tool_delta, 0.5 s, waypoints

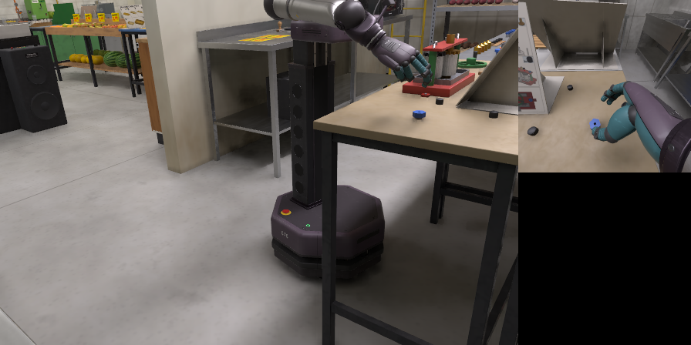R 395 240 1121, 49 84 25, 48 -2 -88, 57, tips 15 11 124, 24 83 125, 6 84 125, -10 41 66, -22 39 59. Base. Camera 1213, -2 40 92, 100 6 0

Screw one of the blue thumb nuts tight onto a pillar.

R504502517514467471485t500505500i500495500m500494500r500499500l500500500 B500500500
